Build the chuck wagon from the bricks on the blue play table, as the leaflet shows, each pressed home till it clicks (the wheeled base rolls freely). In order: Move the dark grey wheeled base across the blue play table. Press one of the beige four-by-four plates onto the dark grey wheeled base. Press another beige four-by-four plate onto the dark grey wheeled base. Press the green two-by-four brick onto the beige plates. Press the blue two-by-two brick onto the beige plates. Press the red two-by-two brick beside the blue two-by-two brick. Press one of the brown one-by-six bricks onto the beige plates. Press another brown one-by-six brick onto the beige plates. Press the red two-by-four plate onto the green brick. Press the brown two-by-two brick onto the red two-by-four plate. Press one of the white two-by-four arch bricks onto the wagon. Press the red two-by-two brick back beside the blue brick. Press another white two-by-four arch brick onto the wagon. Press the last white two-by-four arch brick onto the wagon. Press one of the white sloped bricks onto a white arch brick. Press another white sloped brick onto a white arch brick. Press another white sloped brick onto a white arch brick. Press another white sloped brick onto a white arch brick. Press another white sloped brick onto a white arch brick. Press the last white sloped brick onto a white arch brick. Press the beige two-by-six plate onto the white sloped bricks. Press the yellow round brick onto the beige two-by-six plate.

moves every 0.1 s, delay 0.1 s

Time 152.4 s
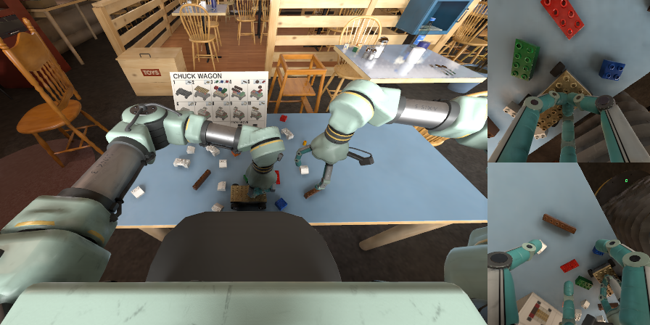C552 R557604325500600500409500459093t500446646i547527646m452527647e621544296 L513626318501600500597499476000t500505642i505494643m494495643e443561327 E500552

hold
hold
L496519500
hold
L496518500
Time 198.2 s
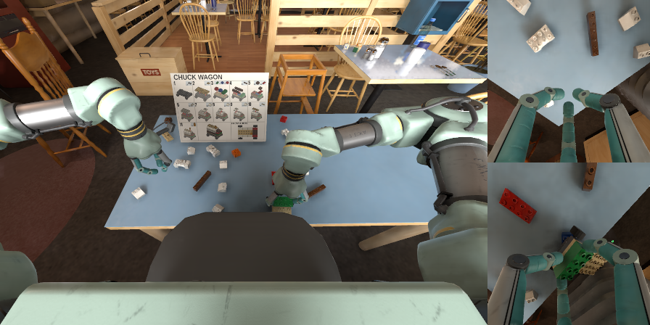C552 R533623310501600499511499401047t500482640i537510645m464506645e602552315 L432608330501600500598499478016t500516646i514492646m487492647e374545289 E500552

R500491499
R500491499
R501491499
R501491499
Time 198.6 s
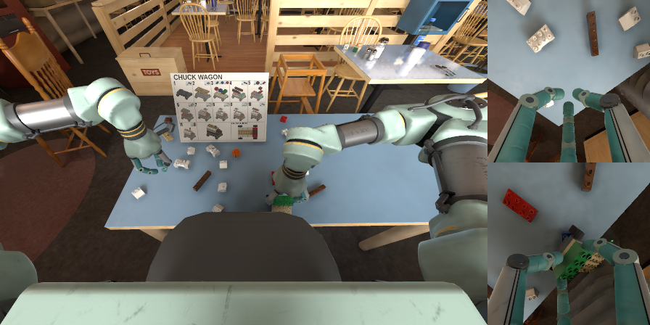C552 R533621310501600499511499401047t500482640i537510645m464506645e602551315 L432608330501600500598499478016t500516646i514492646m487492647e374545289 E500552

R501491499
R501491499
R501491500
R501491500
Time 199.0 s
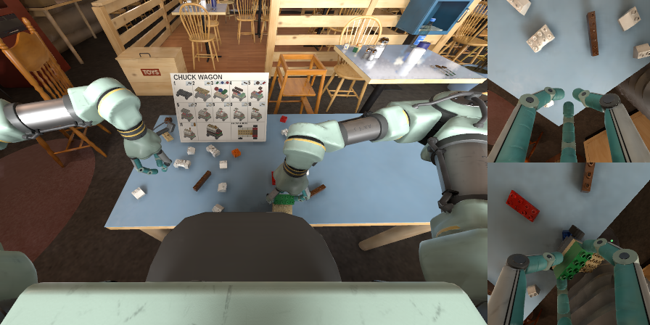C552 R533618310501600500511499401047t500482640i537510645m464506645e602549315 L432608330501600500598499478016t500516646i514492646m487492647e374545289 E500552

R501490500
R501490499
R501490499
R500491499
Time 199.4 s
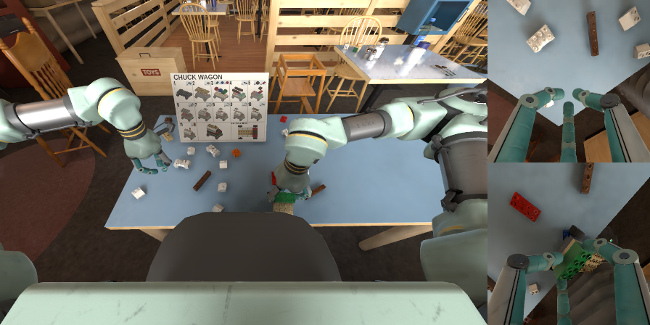C552 R533616310501600500511499401047t500482640i537510645m464506645e602547315 L432608330501600500598499478016t500516646i514492646m487492647e374545289 E500552

R500491500500501500500
R499491500500506500500
R498491500500512500500
R498492501500517500500
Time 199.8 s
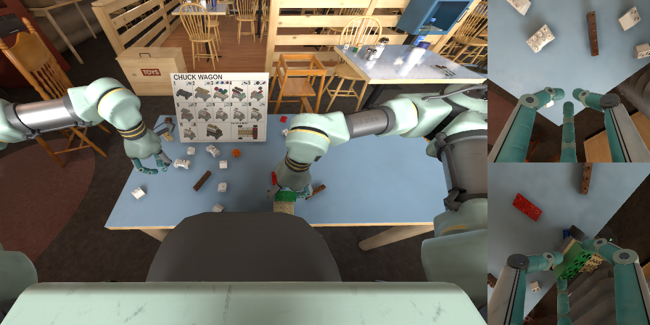C552 R533613310501600500510499400047t500482640i537510645m464506645e602546315 L432608330501600500598499478016t500516646i514492646m487492647e374545289 E500552

R497493501500521500500
R497494502500523500500
R496494503500523500500
R495496504500523500500
